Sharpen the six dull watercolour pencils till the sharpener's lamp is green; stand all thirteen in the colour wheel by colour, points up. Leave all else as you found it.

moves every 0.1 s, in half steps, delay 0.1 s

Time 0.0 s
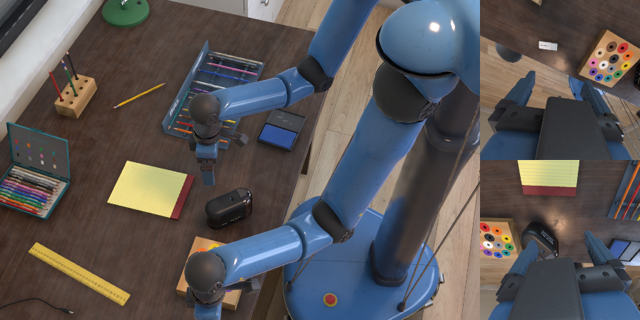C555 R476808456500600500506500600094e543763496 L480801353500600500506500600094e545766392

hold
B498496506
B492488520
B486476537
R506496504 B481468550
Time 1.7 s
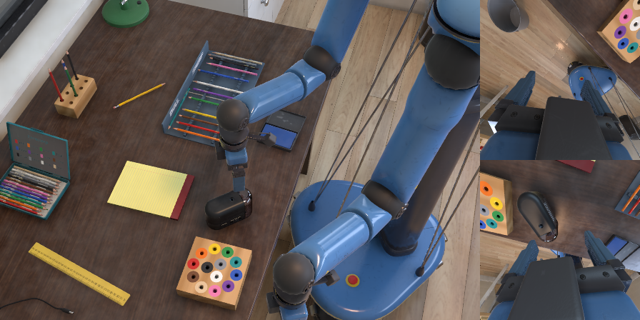C555 R492808451500600500482500598094e548763505 L520800352500600500483500598094e574766405

hold
hold
R499502513 L509506497496500501460
R498504529497500499500 L517514494492500503460
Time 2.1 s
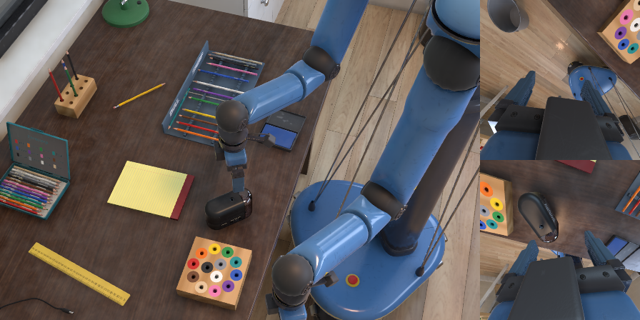C555 R491808451500600500482500598094e548763506 L520801351499600499483501598094e574766405

R495506551 L519518493490502502460
R493510573496502500500 L519516493490502502460
R490514593493504498500 L511510496494500500461
R491514608491506499500 L504502499498500501500
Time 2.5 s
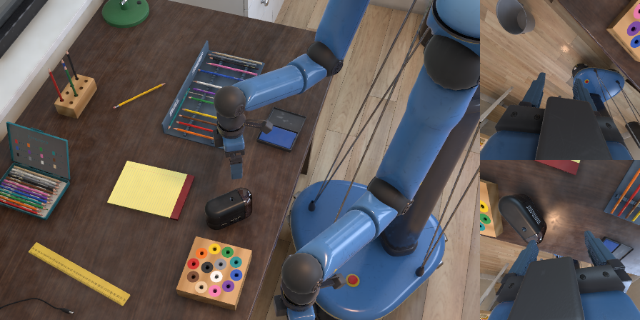C555 R490810467501600496484504599094e553766515 L524805349498600493483507598042e578768409

R494514615492510503500
R496514617495512504500
R496514617498512505500
R495514619500512506500
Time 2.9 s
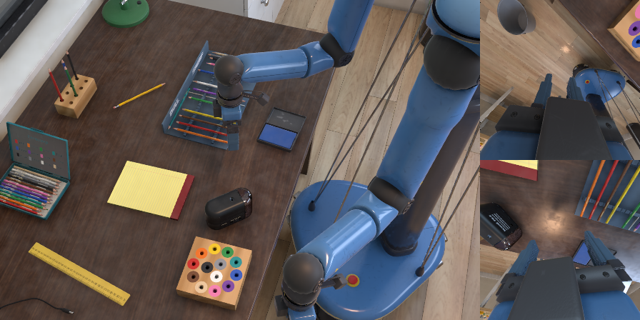C555 R489813492498600491492509599094e563769526 L524805350498600493484507598032e578768409

R492514622505512509500
R491514621508512510500
R490512606510512509500
R491510586511510507500
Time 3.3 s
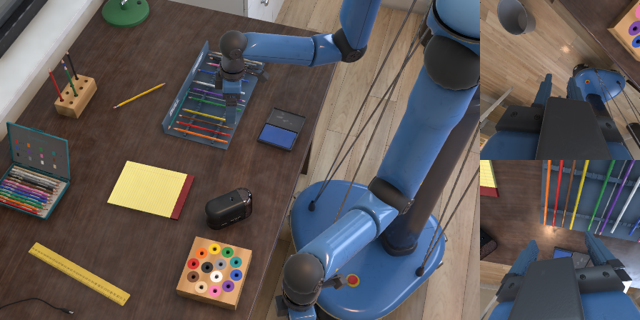C555 R487816518491599495500505600094e571770530 L524805350498600493484507598032e578768409

R494508558510506505500
R495506534507502502500
R497502516
R498500505503500501500
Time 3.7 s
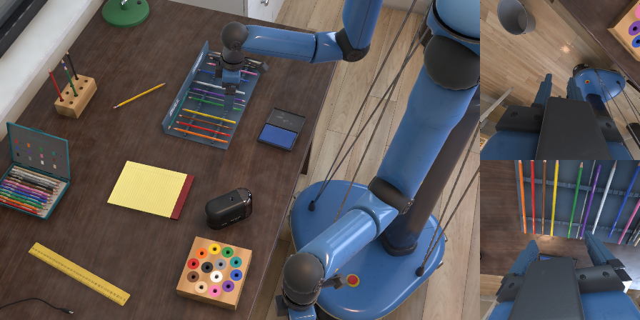C555 R486817527489599500503500600094e572770530 L524805349498600493484507598032e578768409

hold
hold
hold
R491496505498502501460
R480490516496502501460
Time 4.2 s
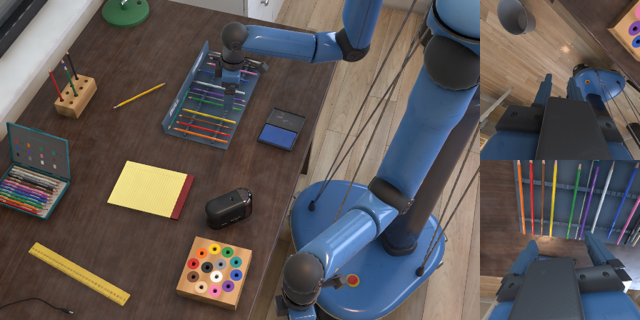C555 R486817527488599500503500600094e571770530 L524805349498600493484507598032e578768409

R462486529494504502460
R448486543492508501500
R435498554484516491500
R432516559477522479460
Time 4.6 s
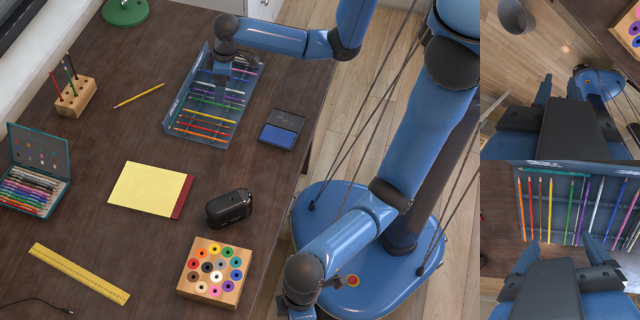C555 R477815534488599495508506599073e559769532 L524805349498600493484507598032e578768409

R437534561477522472471
R449546559478520474500
R466544557480516482500
R479536553485512488500
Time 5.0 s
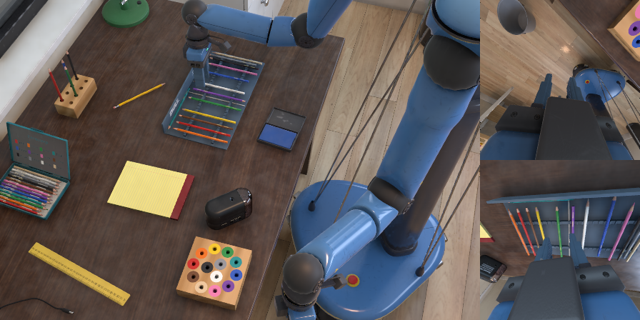C555 R464823547505597477526521594036e536761541 L524805350498600493484507598032e578768409

R488524536490508495500
R495514521496504500500
R499506509
L499500498
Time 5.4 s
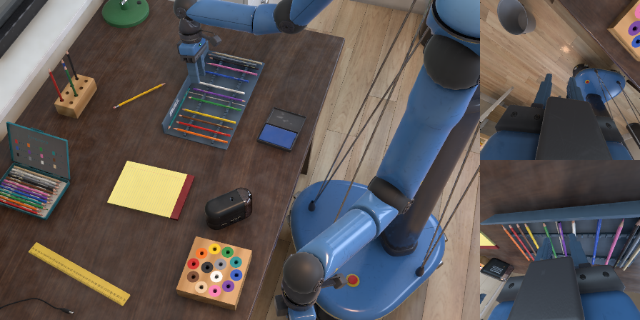C555 R462828555508595470532526591036e531758546 L524805350498600493484507598032e578768409

hold
R500500500
hold
hold
R500500500500500500480
